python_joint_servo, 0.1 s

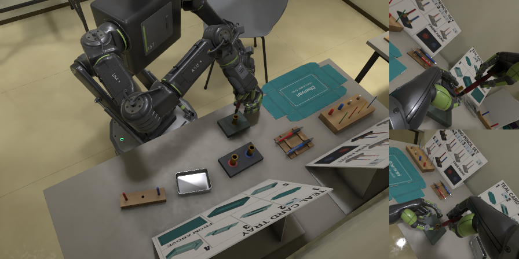R joints 93 26 -71 107 62 -101 74, 488 -51 911, -1 0 -100, 100 0 -1, 5, tips 15 36 124, 24 55 125, 6 56 126, -10 42 56, -22 41 51. L joints 27 30 -40 109 62 -19 71, 491 -23 835, 0 -100 0, -100 0 0, 28, tips 15 -25 124, 24 -68 125, 6 -68 125, -10 -40 66, -21 -39 59. Torso joints 229. Base. Camera 706 -637 1640, -30 45 -84, 81 59 3
right.servo_j([1.625, 0.446, -1.233, 1.872, 1.082, -1.766, 1.288])
right.gripper.move(0.005)
right.move_thumb(0.015, 0.036, 0.124)
right.move_index(0.024, 0.055, 0.125)
right.move_middle(0.006, 0.056, 0.126)
right.move_ring(-0.010, 0.042, 0.056)
right.move_little(-0.022, 0.041, 0.051)
left.servo_j([0.475, 0.531, -0.706, 1.907, 1.078, -0.324, 1.244])
left.gripper.move(0.028)
left.move_thumb(0.015, -0.025, 0.124)
left.move_index(0.024, -0.068, 0.125)
left.move_middle(0.006, -0.068, 0.125)
left.move_ring(-0.010, -0.040, 0.066)
left.move_little(-0.021, -0.039, 0.059)
torso.move(0.229)
base.move(0.000, 0.000, 0.000)

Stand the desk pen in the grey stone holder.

right.gripper.move(0.000)
right.move_thumb(0.015, 0.046, 0.121)
right.move_index(0.022, 0.050, 0.124)
right.move_middle(0.006, 0.051, 0.123)
right.move_ring(-0.011, 0.042, 0.057)
right.move_little(-0.021, 0.040, 0.052)
left.servo_j([0.463, 0.510, -0.696, 1.913, 1.047, -0.339, 1.256])
left.gripper.move(0.021)
left.move_thumb(0.015, -0.030, 0.124)
left.move_index(0.024, -0.065, 0.125)
left.move_middle(0.006, -0.065, 0.125)
